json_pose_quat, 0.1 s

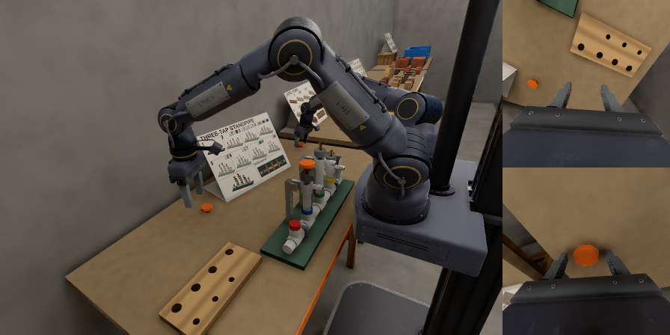R 635 -528 23, 25 -7 -97, 26 97 0, 72. L 522 417 242, 0 0 -100, -30 95 0, 56. Base. Camera 19 824 628, 53 -72 -45, -83 -55 -9
{"right": {"position": [0.635, -0.528, 0.023], "rotation": [0.130, 0.127, 0.983, -0.019], "gripper": 0.072}, "left": {"position": [0.522, 0.417, 0.242], "rotation": [0.001, -0.152, 0.988, -0.002], "gripper": 0.056}, "base": [0.000, 0.000, 0.000]}

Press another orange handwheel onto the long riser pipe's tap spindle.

{"right": {"position": [0.636, -0.528, 0.024], "gripper": 0.036}, "left": {"rotation": [0.001, -0.152, 0.988, -0.003]}}
